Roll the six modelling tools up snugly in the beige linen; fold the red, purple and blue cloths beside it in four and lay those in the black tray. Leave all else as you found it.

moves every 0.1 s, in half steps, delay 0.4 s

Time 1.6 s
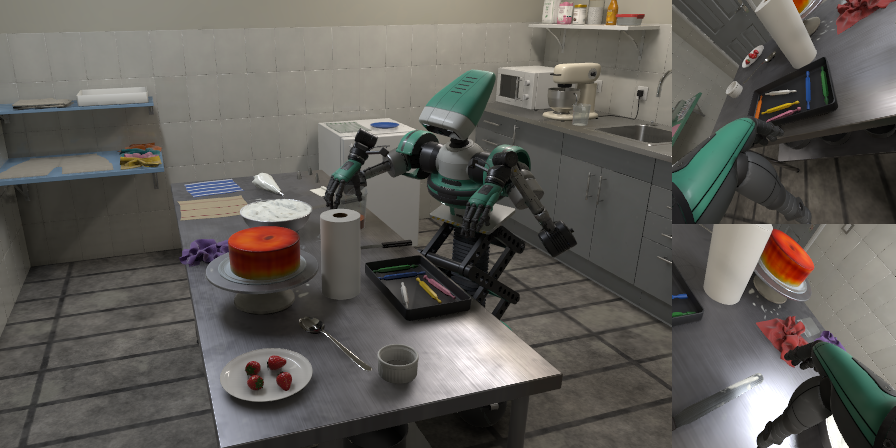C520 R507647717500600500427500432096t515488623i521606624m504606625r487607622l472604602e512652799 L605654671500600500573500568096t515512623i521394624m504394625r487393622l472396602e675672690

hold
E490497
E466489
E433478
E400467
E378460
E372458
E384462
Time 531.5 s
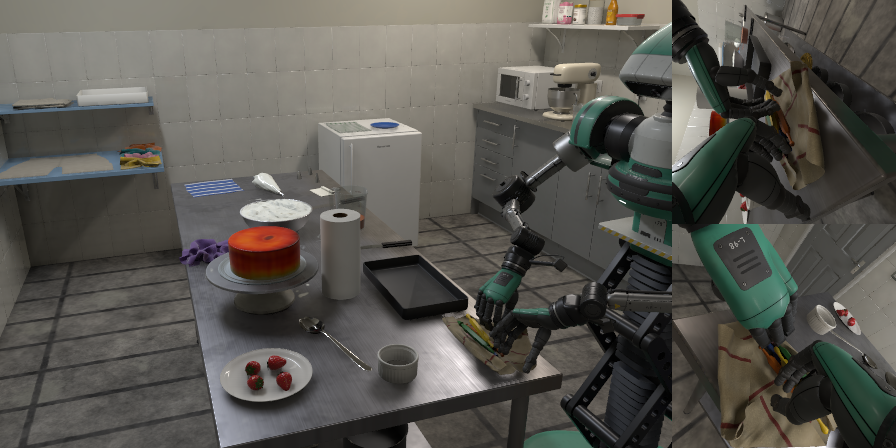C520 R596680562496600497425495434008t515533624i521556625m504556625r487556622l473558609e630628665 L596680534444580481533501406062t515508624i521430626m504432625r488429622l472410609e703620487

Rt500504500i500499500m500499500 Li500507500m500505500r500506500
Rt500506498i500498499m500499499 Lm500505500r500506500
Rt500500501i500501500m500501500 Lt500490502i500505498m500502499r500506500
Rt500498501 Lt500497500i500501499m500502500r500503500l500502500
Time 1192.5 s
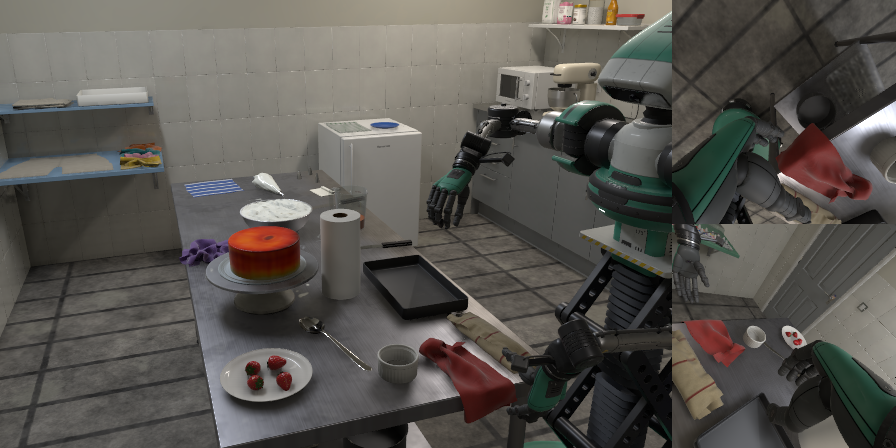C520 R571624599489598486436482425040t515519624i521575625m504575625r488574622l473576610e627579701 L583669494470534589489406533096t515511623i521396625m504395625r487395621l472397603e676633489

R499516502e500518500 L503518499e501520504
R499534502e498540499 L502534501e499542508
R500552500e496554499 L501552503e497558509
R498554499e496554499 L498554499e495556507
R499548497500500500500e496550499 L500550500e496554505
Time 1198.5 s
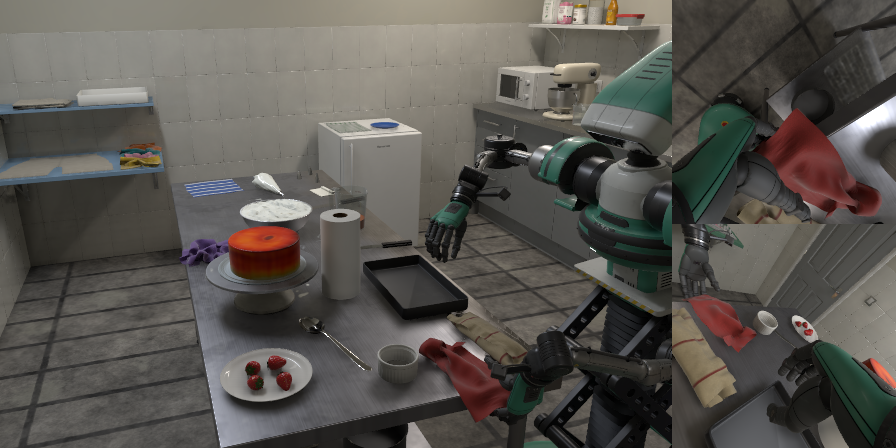C520 R571646599489598487436483425040t515519624i521575625m504575625r488574622l473576610e626603701 L579683509469534589489406532086t515504624i521405626m504401625r488402621l472401605e671663497

L503502491t500493499i500507500m500512500r500505500l500511502
Lt500490500i500505500m500505500r500505500l500511500
Lt500489500i500504500m500504500l500504500
Lt500498500r500507500l500506500
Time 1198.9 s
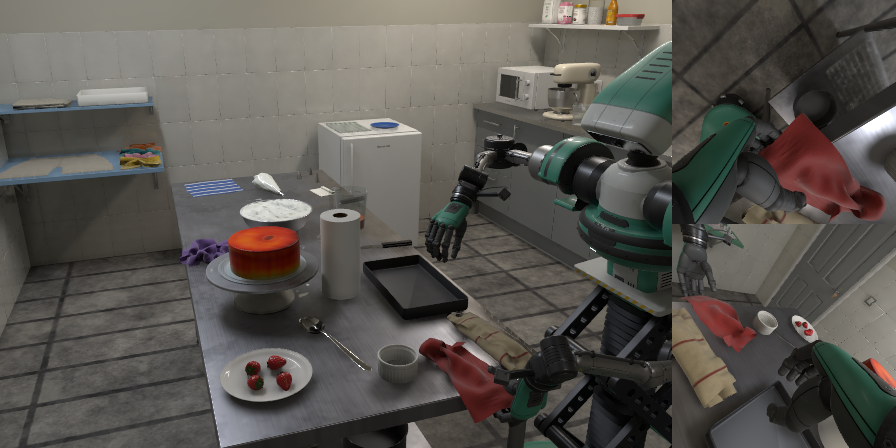C520 R571646599489598487436483425040t515519624i521575625m504575625r488574622l473576610e626603701 L580684506469534589489406532063t515496625i521418625m504417625r488419621l472411609e672663496

Lt500494499i500506499m500505499r500508500l500508500
Lt500497500i500501500m500501500r500499500l500502500
Lt500496500i500501500m500501500r500501500l500503500
L501500498t500499500i500500501m500501500r500502500l500502500e503496491
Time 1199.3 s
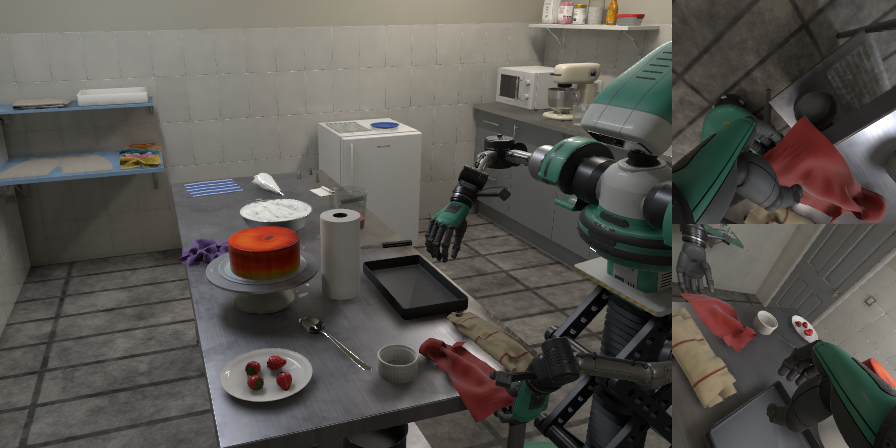C520 R571646599489598487436483425040t515519624i521575625m504575625r488574622l473576610e626603701 L580684505469534589489406532046t515485625i521424625m504424625r488424621l472420609e672663496

L501498496t500495500i500504500m500505500r500505500l500504500e505492485
L502498494498500499500i500505500r500505500l500505500e506492483
Lt500495500i500505500m500505500r500505500l500505500e505492485
L501500496t500496500i500505500m500505500r500505500l500505500
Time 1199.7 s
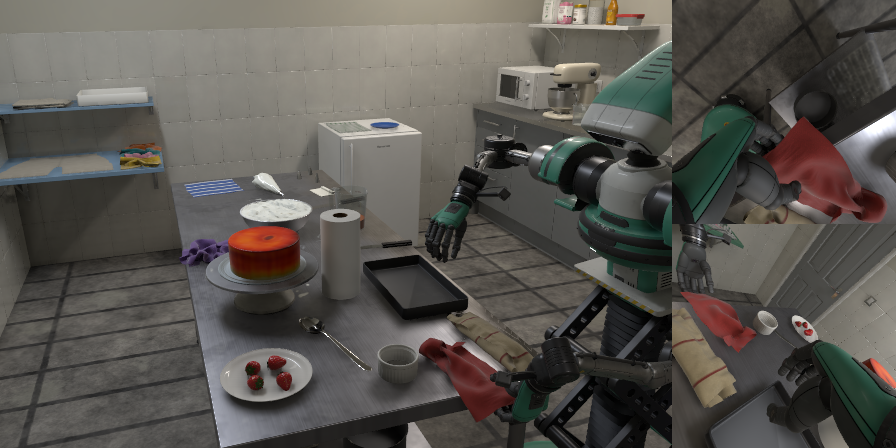C520 R571646599489598487436483425040t515519624i521575625m504575625r488574622l473576610e626603701 L580684505469534589489406532040t515482624i521426625m504426625r488428621l472426609e672662495

L502498494t500496500i500505500m500505500r500505500l500506500
L502500494t500496500i500505500m500505500r500505500l500506500
L502500494t500496500i500505500m500505500r500505500l501506500
Lt500495500i500505500m500505500r500505500l501506500
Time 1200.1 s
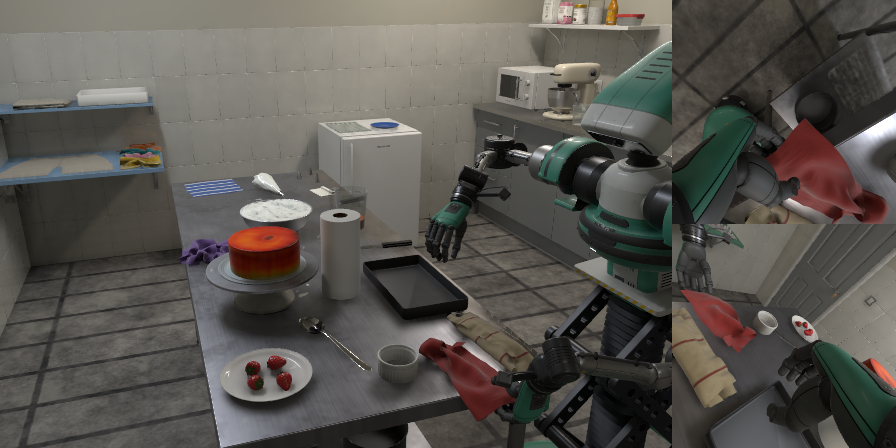C520 R571646599489598487436483425040t515519624i521575625m504575625r488574622l473576610e626603701 L581684505469535589488406533029t515476624i521432625m504433625r488434621l472432609e673661492

Lt500495500i500505500m500505500r500505500l500506500
Lt500495500i500505500m500505500r500505500l500506500
Lt499495500i500505500m500505500r500505500l500506500
Lt499495500i500506500m500505500r500505500l500506500
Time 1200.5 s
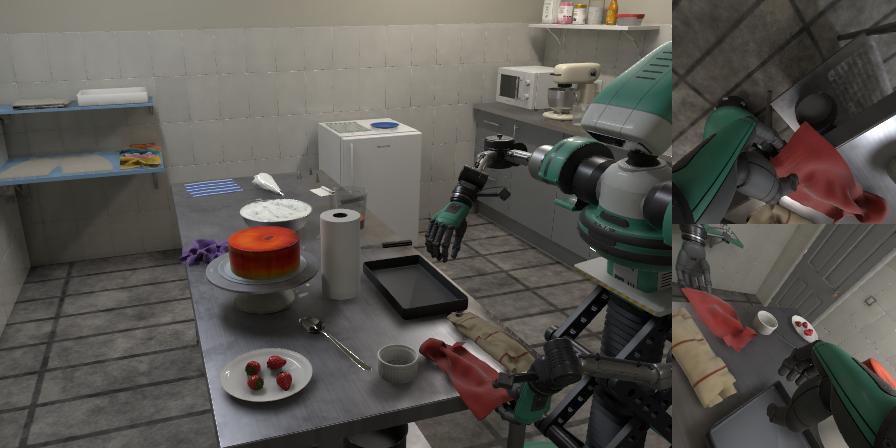C520 R571646599489598487436483425040t515519624i521575625m504575625r488574622l473576610e626603701 L581684503469534589488406532018t515471624i521439625m504439625r488441622l473440610e674661492

Lt500495500i500506500m500505500r500505500l500506500
Lt500495500i500506500m500505500r500505500
Lt500495500i500506499m500505500r500505500
Lt500494500i500506499m500505500
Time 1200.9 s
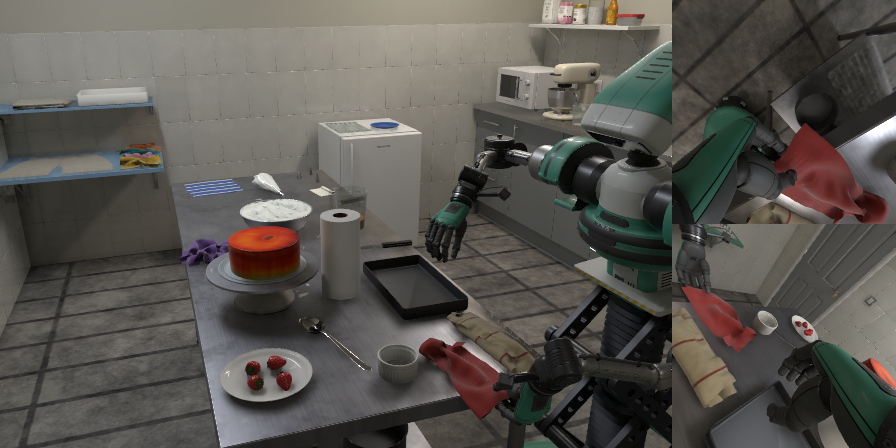C520 R571646599489598487436483425040t515519624i521575625m504575625r488574622l473576610e626603701 L581684503469535589488406532005t515465624i521445626m504445625r488447622l472447610e674661492

Lm500505499
Lt501488496i499507497m501504497
Lt502480493i499511496m501507497
Lt503474489i498513494m501508495
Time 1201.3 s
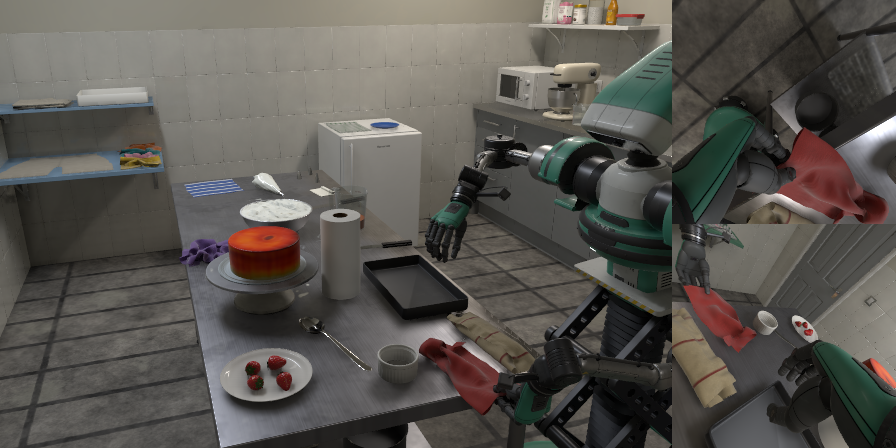C520 R571646599489598487436483425040t515519624i521575625m504575625r488574622l473576610e626603701 L581684503469535589488406532000t515464626i521450626m504449627r487453622l472451610e674661492

Lt503474490m501508496
L500498500i499513494
hold
L500494500
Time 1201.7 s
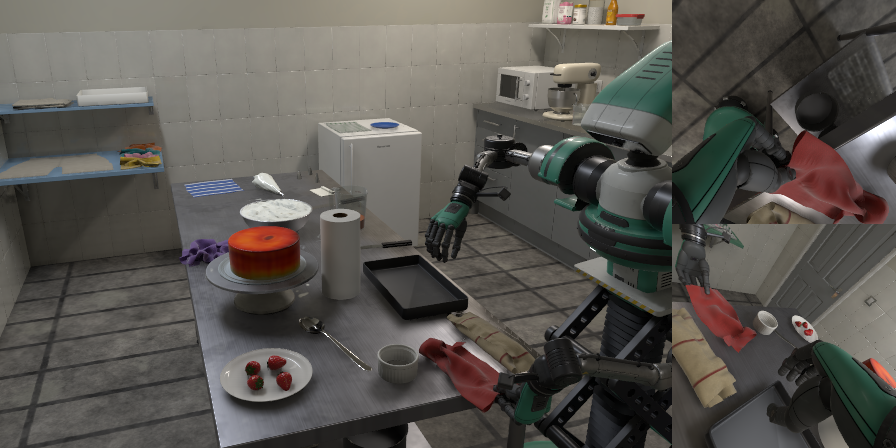C520 R571646599489598487436483425040t515519624i521575625m504575625r488574622l473576610e626603701 L581684503469535589488406532000t513462625i519450625m504451626r488453622l472451610e674661492

L500490500498500499500i495512495
L499486502
L498480506496500499500e499494491
L495474507494500500500m500508496e498488482
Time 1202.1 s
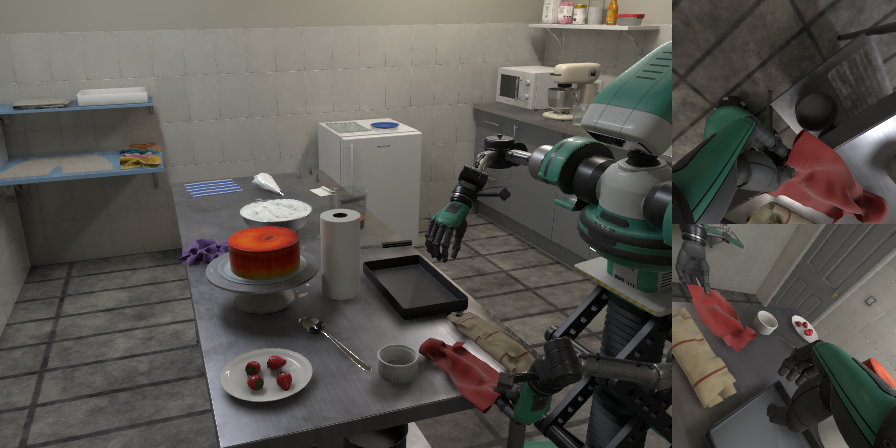C520 R571646599489598487436483425040t515519624i521575625m504575625r488574622l473576610e626603701 L581683503469535589488406532000t515460625i526453625m505450626r488453622l472451610e673661492

L495466507492500499500e496480475
L495462509492500497500e493476472
L494458513492500497500e489472471
L492456516491502497500e485468471
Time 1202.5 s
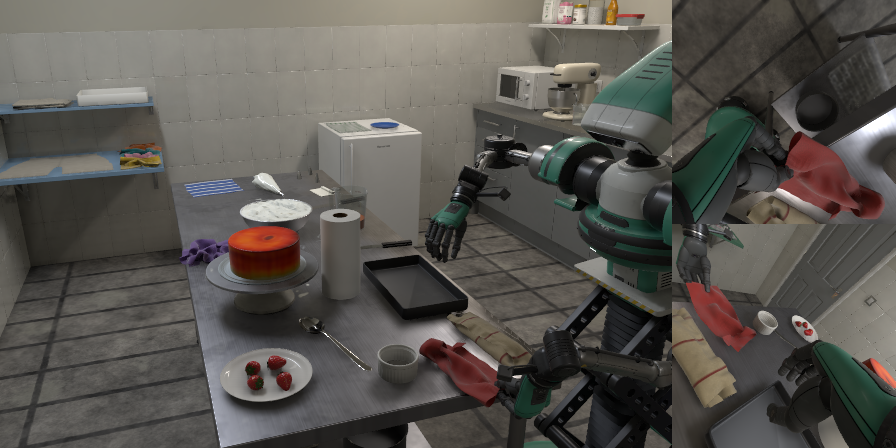C520 R571646599489598487436483425040t515519624i521575625m504575625r488574622l473576610e626603701 L580680504470537588488407535000t512460625i520451625m504450626r488453622l472451610e673659490

L493452521487504495500e480464472
L493450525485504495500e475462474
L491446526485506495500e467458478
L488444528485506495500e462454481
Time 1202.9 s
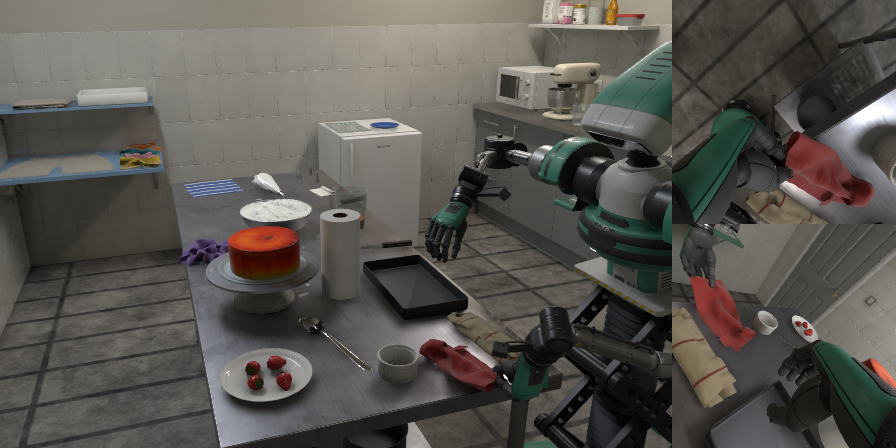C520 R571646599489598487436483425040t515519624i521575625m504575625r488574622l473576610e626603701 L579670507471545585486411542000t512461625i519451625m504450626r488453622l472451610e671654484

L488444528485506495500e461452484
L493444527483506494500e460452488
L494444523482508496500e461448491
L495444521482510496500e463446491
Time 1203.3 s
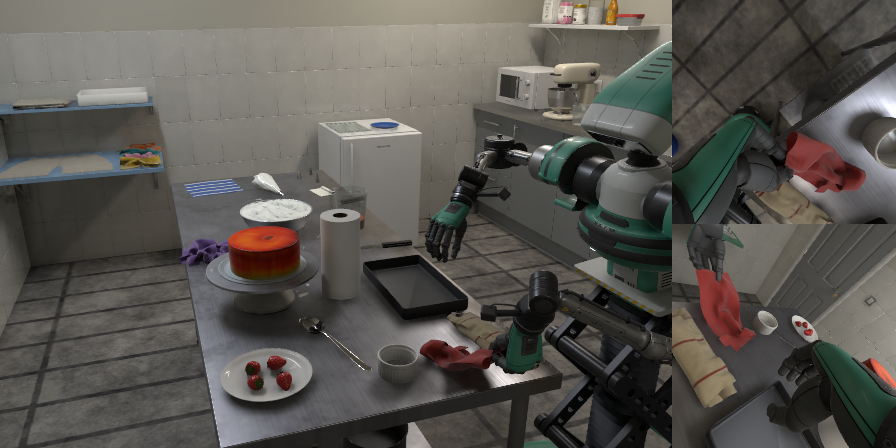C520 R571646599489598487436483425040t515519624i521575625m504575625r488574622l473576610e626603701 L577661512475554580484416552000t512461625i519451625m504450626r488453622l472451610e664645479

L497442520480512497500e461442495
L497442520478514497500e461440497
L498440518478518497500e462434499
L496440518478518497500e464424500
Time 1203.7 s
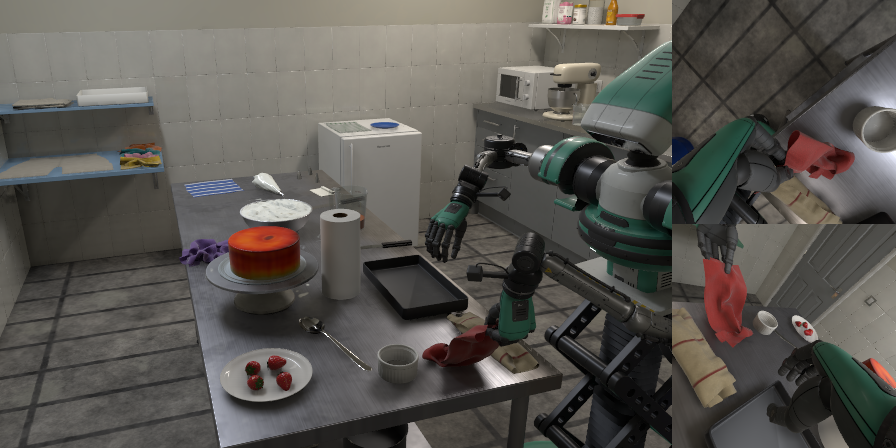C520 R571646599489598487436483425040t515519624i521575625m504575625r488574622l473576610e626603701 L576650517482565574485424563000t512461625i519451625m504450626r488453622l472451610e656634477

L498438518478518497500e471412498
L500442517478518497500e477410500
L502450513480516497500e482420504
L500458511484512499500e484434509
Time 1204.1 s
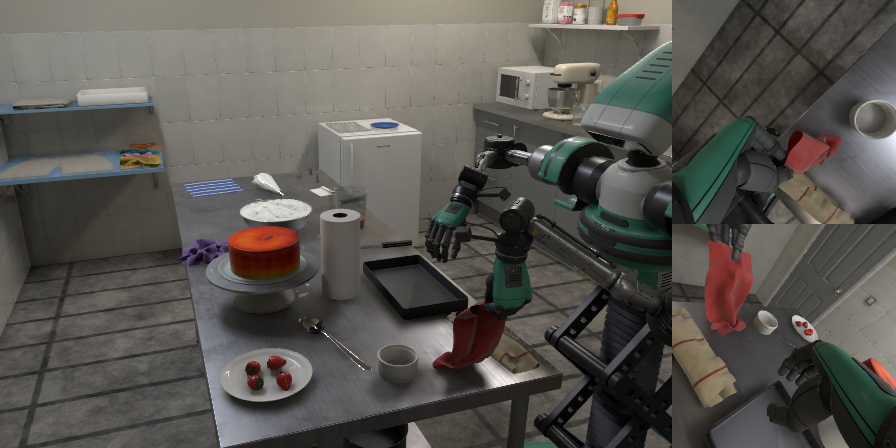C520 R570646599489599487436483425040t515519624i521575625m504575625r488574622l473576610e626603701 L576638520491576564491435576000t512461625i519451625m504450626r488453622l472451610e648620477

L499470508487508500500e491452507
L498480506494506500500e494468506
hold
hold
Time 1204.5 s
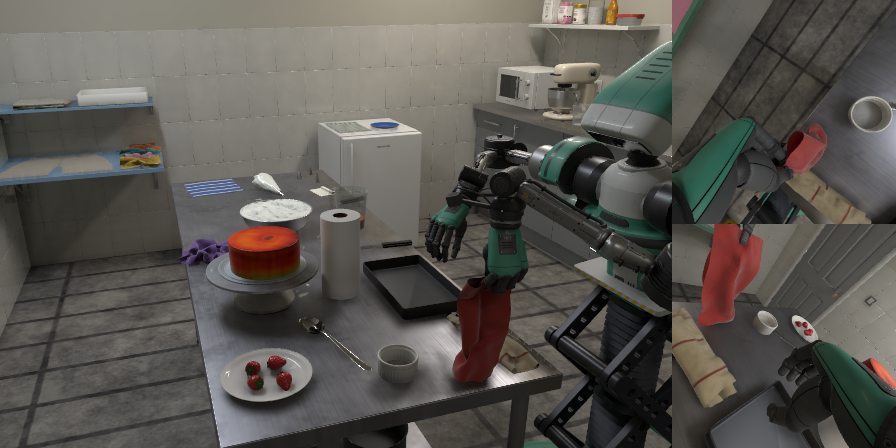C520 R571646599489598487436483425040t515519624i521575625m504575625r488574622l473576610e626603701 L576627523500586552499448586000t512461625i519452625m504450626r488453622l472451610e644603478

L500498500500500500500
hold
hold
hold
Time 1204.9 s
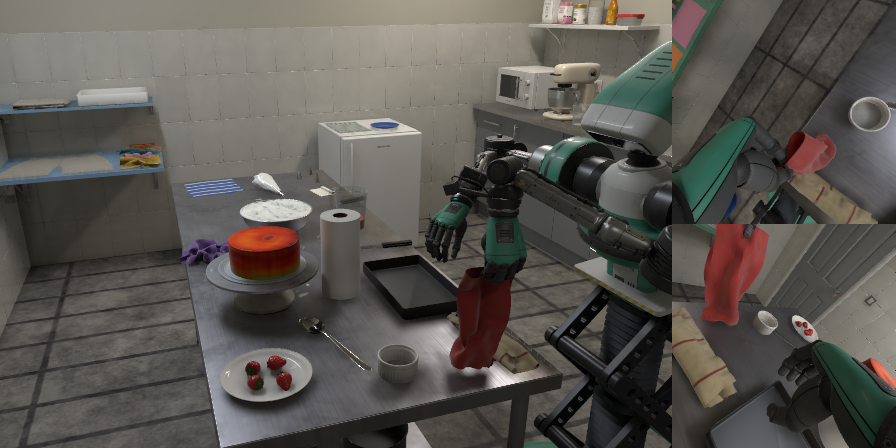C520 R571646599489598487436483425040t515519624i521575625m504575625r488574622l473576610e626603701 L576626524501587550501450587000t512461625i519452625m504450626r488453622l472451610e643599478

R500496500 L500498500
R502486501499500502500e502490501 L502486501499500502500e504486501
R502468501e504478501 L502468501e505470504
R502454501e503470499 L504450501e506460508
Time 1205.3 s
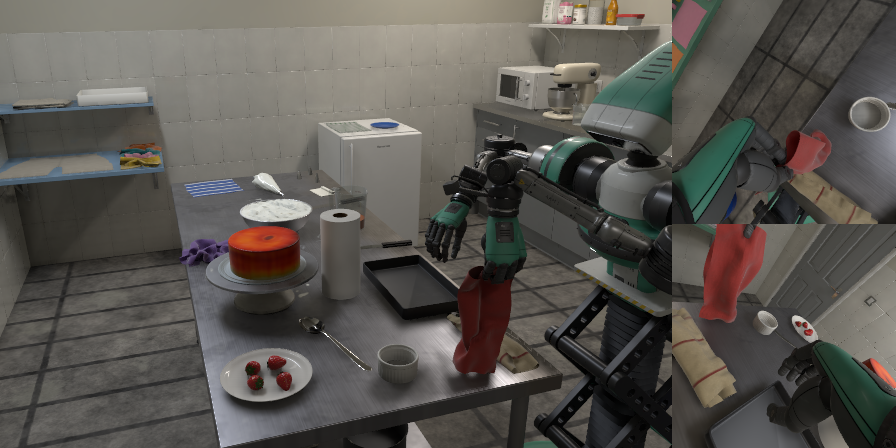C520 R571646599489598487436483425040t515519624i521575625m504575625r488574622l473576610e626603701 L576626524501587550501450587000t512461625i519452625m504450626r488453622l472451610e643599479

R502450501e501470498 L504448501e502460511
R502460501e501472498 L502458501e503462510
R500464500e501474498 L498468499e504464508
R498468499e501474498 L498470499e504466506
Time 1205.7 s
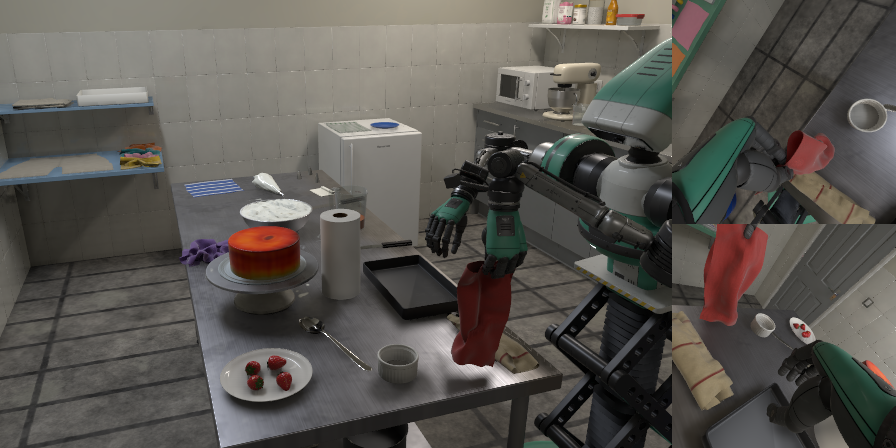C520 R570640599488598486436482425040t515519624i521575625m504575625r488574622l473576610e626599701 L576619524500587550501450587000t512461625i519452625m504450626r488453622l472451610e644594479

R500466500e501474498 L499468497e504468506
R500470500e501476498 L501470498e504470506
R500466500e501474498 L502466501e504466508
R500466500e501472496 L500466500e504460506
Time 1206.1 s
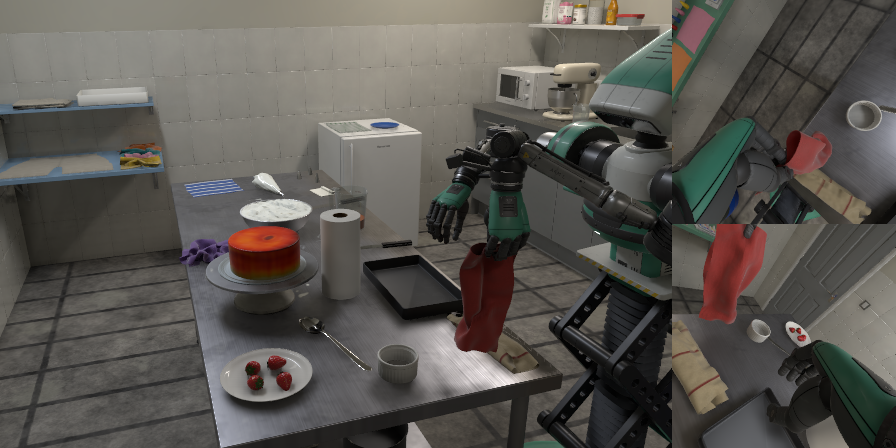C520 R571632599488598486436482425040t515519624i521575625m504575625r488574622l473576610e627594701 L576611524500587550501450587000t512461625i519452625m504450626r488453622l472451610e645586481

R500476500e501474498 L498476499e506466506
Le501482503
hold
hold
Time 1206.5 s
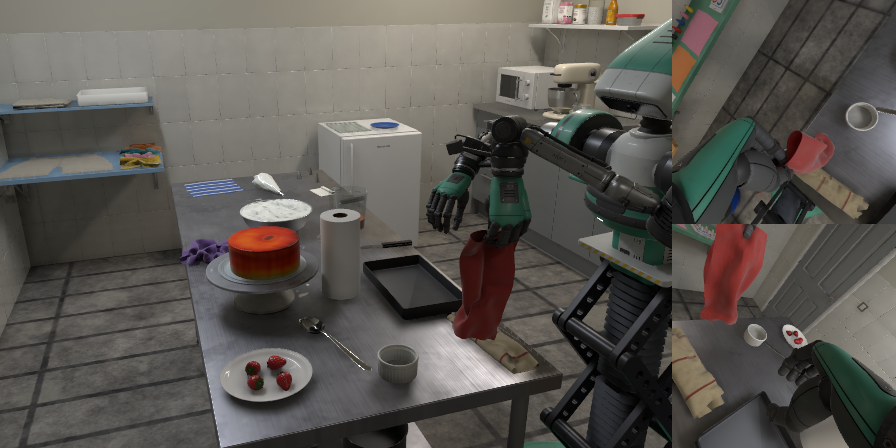C520 R571625599488598486436482425040t515519624i521575625m504575625r488574622l473576610e627588701 L576604524500587550501450587000t512461625i519452625m504450626r488453622l472451610e646579482

L500496500500500500500
hold
hold
hold
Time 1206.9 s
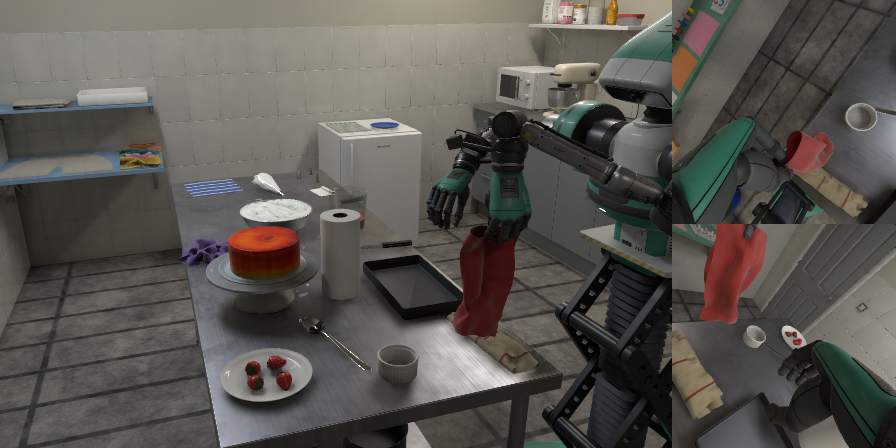C520 R570624599488598486436482425040t515519624i521575625m504575625r488574622l473576610e627587701 L576603524500587550501450587000t512461625i519452625m504450626r488453622l472451610e646577482

hold
hold
L500498500498504499500
L501498498497508501500e506490496
